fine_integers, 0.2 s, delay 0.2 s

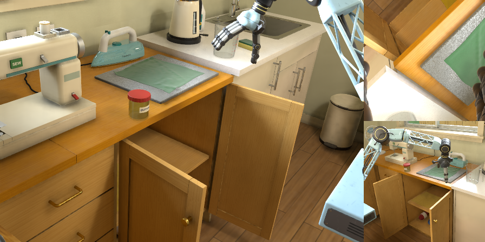R 762 -318 1013, 26 24 -94, 63 69 35, 152, tips 0 -92 176, 30 91 178, 0 90 178, -30 91 178. Camera 44 1098 1499, 49 -73 -47, -80 -59 8
76248,-31821,101342,10773,27389,4790,15230,0,-9243,17573,3034,9060,17805,0,9017,17836,-3034,9071,17806

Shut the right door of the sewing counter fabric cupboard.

68272,-39407,98986,9968,28248,4153,15230,0,-9310,17555,3034,9067,17799,0,9026,17829,-3034,9078,17799
